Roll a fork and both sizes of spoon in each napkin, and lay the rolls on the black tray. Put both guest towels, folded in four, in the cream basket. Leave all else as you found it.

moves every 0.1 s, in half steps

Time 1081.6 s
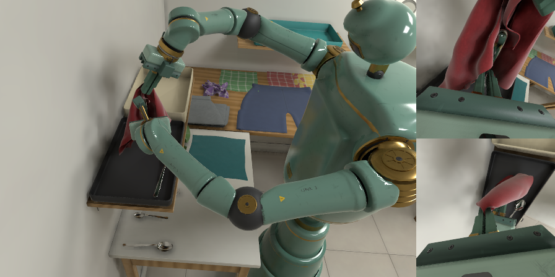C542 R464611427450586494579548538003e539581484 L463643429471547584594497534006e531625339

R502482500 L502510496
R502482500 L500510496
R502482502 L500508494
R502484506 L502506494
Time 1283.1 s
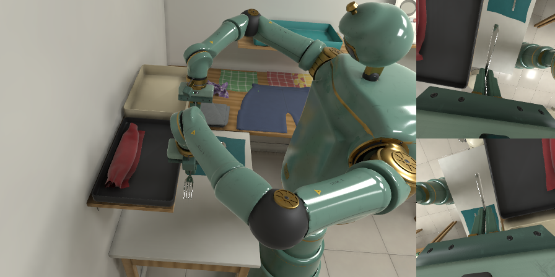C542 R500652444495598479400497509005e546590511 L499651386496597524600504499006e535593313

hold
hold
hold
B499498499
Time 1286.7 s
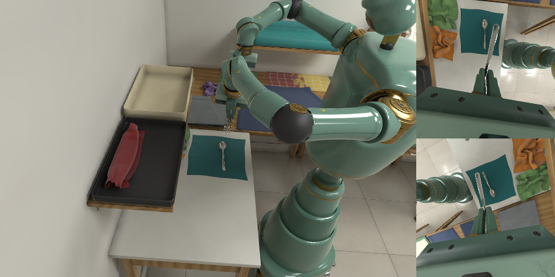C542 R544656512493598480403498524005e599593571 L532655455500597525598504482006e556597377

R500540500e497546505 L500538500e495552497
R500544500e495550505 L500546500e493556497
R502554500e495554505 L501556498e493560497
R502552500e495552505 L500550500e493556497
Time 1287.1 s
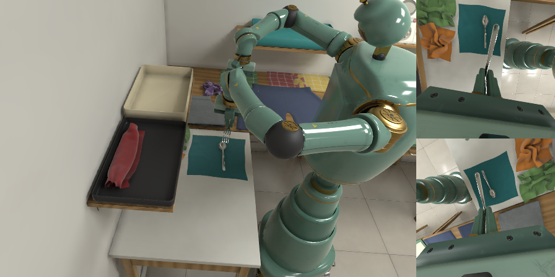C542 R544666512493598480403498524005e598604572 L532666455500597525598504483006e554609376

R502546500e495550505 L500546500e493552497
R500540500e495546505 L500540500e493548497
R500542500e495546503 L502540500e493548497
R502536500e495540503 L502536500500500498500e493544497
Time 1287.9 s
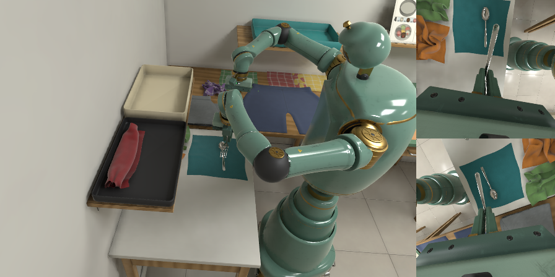C542 R544685512494598480403499524005e596624574 L532684455501597525598504483006e551630375

R502540500e493542506 L502538500e491544498
R502542500e494546508 L502542500e491548498
R500538500e494542508 L500538500e491542498
R500536500e494542508 L500536500e491540498
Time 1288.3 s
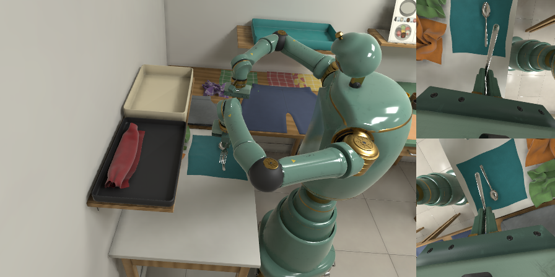C542 R544693512494598480403499524005e595633575 L532692455501597525598504483006e549639375

R502540500e494546508 L502540500e489544498
R502540500e492546508 L500540500e489546498
R500542500e492548508 L500542500e489548498
R500538500e492544508 L502538500e489542498
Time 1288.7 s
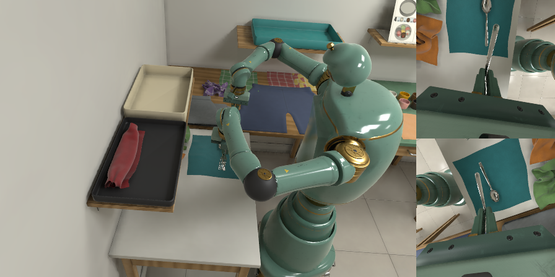C542 R544702512494598480403499524005e593643577 L532701456501597525598504482006e547649374

R502538500e492544508 L502538500e489544496
R502542500e492550508 L502542500e487548497
R500540500e490550509 L500540500e487546497
R502536500e490548509 L502536500e487544497
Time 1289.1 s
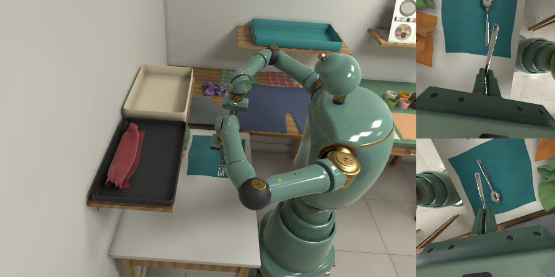C542 R544710512494598480403499524005e591653579 L532709455501597525598504483006e545658373

R504530499e492544508 L504530499e487540497
R502520500e494532508 L502520500e491530498
R502510500500500502500e497520505 L502510500e496516499
L502502500500500502500
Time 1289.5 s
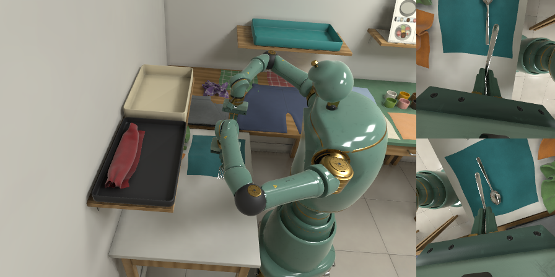C542 R544714512493598480403498524005e590660580 L532714455501597525598504482006e543665373

hold
L502500500
hold
hold
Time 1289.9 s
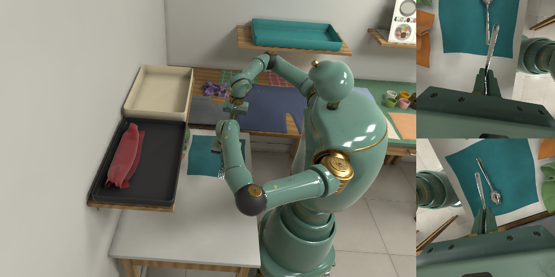C542 R544715512493598480403498524005e590661580 L532714455500597525598505482006e543665373

R497514495500496500500 L500510500500496500500
R491530490500492500500 L496522501500492500500
R481552482500488500500 L490536500500488500500
R476568477500486500500 L488546501500484500500
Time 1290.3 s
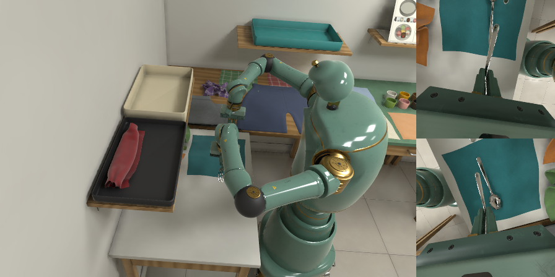C542 R541723509495598480402498517005e587664578 L531719456498597525599504489006e543667373

R474576475500484500500 L488554501500482500500
R474572477500486502500 L488554503498482500500
R479564482500492502500 L490550502498484500500
R485556487499496502500 L495544503500488500500
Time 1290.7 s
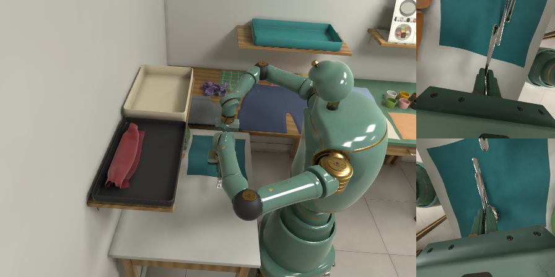C542 R536737505496598480400498509005e581671572 L528731456496597523600504501006e542673374

R490544492 L497534503500492500500
R496534493 L499526502
R501522496 L500516502500498502500
R501514498 L500508500
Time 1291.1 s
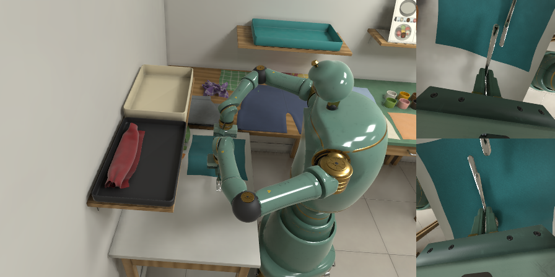C542 R535744504496598479400498509005e579676570 L528736457495597523600505504006e542677375

L500502500
hold
hold
hold
R500500500500500500514
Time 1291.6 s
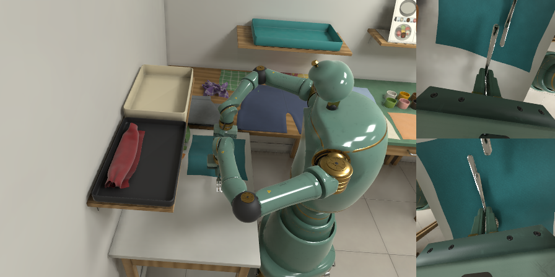C542 R535745504496598479400497509005e579677570 L528736457494597523600505504006e542677375

R500500500500500500509
hold
hold
hold
hold
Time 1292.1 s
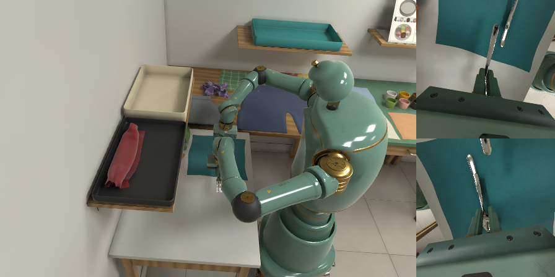C542 R535745504496598479400498509014e579677570 L528736457494597523600505504006e542677375

R502490501
R503480505502500500500 L501498504500502500500
R510472516 L503498514
R520470532504500499500 L504498526500502500500
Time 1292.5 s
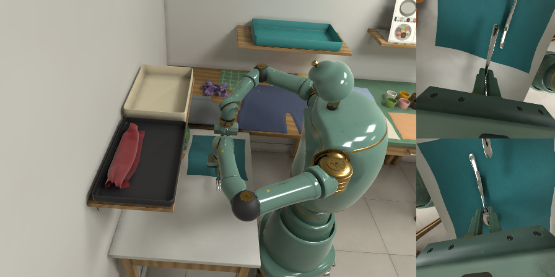C542 R536741505496598480400498509014e580674571 L528736458495597523600504504006e542677376

R535476554506498499500 L504500544
R546484567508498500500 L506502560
R553490570510500500500 L506506572
R554492564510500498500 L506510579502500500500
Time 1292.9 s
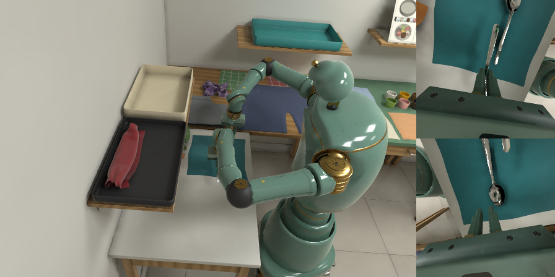C542 R546737520496599486400497508014e589670581 L529737472495597523600504503006e538677387

R551498554508500498500 L506512587
R548506546508500498500 L507514591
R539508536508500498500 L508516586
R530506524506500499500 L505518575
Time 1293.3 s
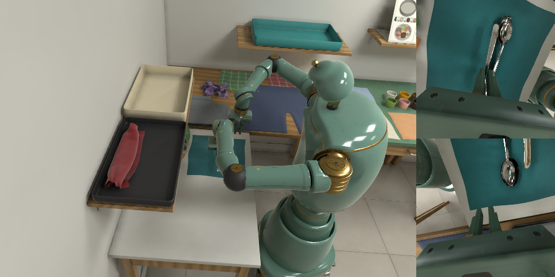C542 R555738529496600491400497508014e598669588 L530741490496597523600503503006e537680405

R520506514506500499500 L505522558
R510504506 L506524544
R505502503 L502524526
R504500501 L501524512
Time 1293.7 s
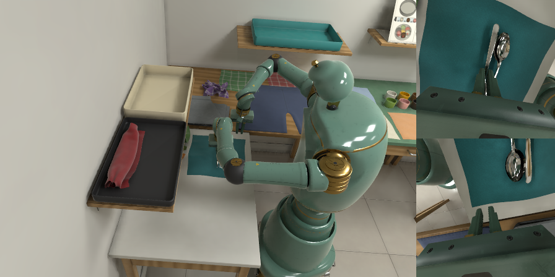C542 R557739530497600493400497507014e600669589 L530745498496597524600504503006e538684416

L503520503
L502512500
hold
hold
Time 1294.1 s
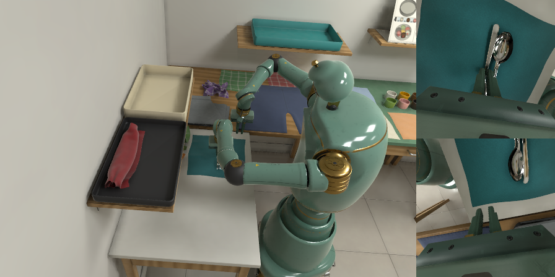C542 R557739530497600493400498507014e600669589 L531748499495597524600504503006e539686416

L500500498
hold
hold
L502498500500500500515
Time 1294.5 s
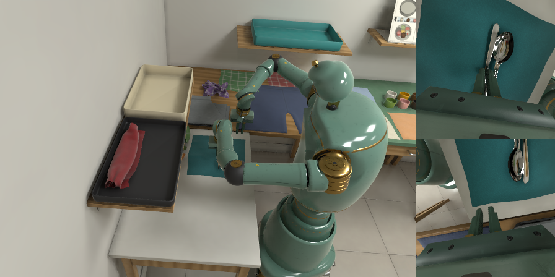C542 R557739530497600493400498507014e600669589 L530748499495597524600504503006e539686416

L502498500500500500507
L500498500500500500496
L500500500
L502500500500500500496
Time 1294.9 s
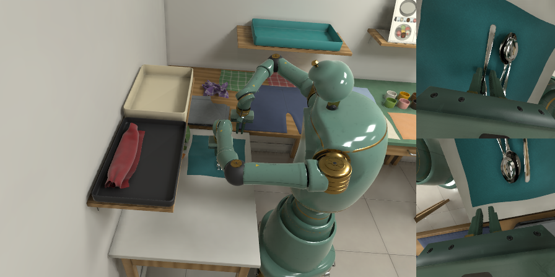C542 R557739530497600493400498507014e600669589 L530748499496597524600504503017e539686416

hold
hold
L500498500
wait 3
L502494500
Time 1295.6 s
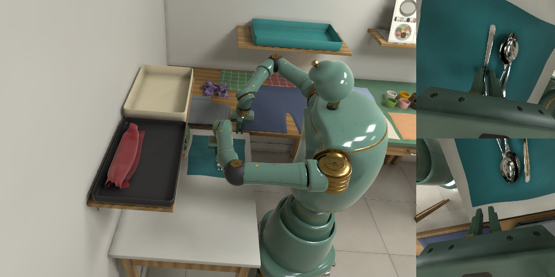C542 R557739530497600493400498507014e600669589 L530748499496597524600504503013e539686416

L501488498
L503480495498500500500
L506472490498502500500
L510466481494504501500
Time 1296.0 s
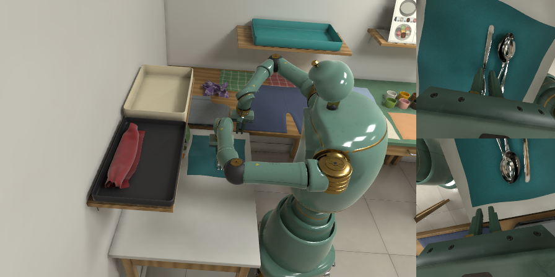C542 R557739530497600493400498507014e600669589 L531745498495597523600504503013e538683415

L516466472492504502500
L515470474494504501500
L512480481496504499500
L506490490
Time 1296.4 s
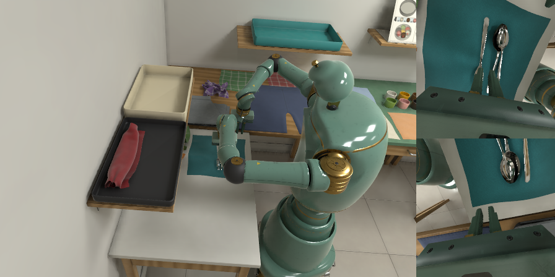C542 R557739530497600493400498507014e600669589 L534738493495598520600505499013e537678412

hold
hold
R501500496502500500527 L514498489496500501528
R502502489 L527498473492500502500
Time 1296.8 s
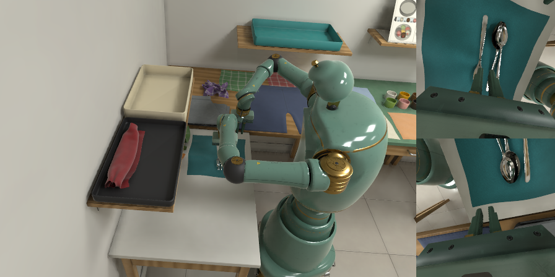C542 R557739530497600494400498507025e600669588 L535738492496598518600505499018e537677412

R501504479504500501500 L547500454488500501500
R501508469504500501500 L566502440485500499500
R501516459504500501500 L574510438484500500500
R501524452 L573520444484500500500
